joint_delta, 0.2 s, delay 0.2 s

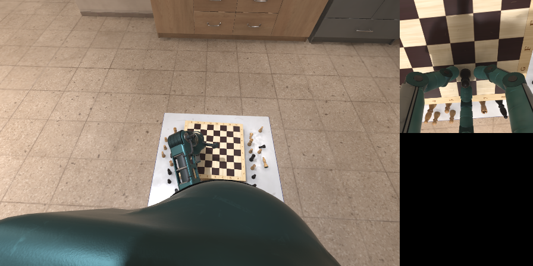R joints -35 7 95 -32 -77 -125, 423 169 469, 0 0 -100, -94 33 0, 26, tips 0 -21 153, 19 11 153, -18 10 153. Torso joints 385. Camera 94 23 1264, 48 17 -86, 34 -94 0

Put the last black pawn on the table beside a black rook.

R500500500500500500484t500509500i493496500m507496500
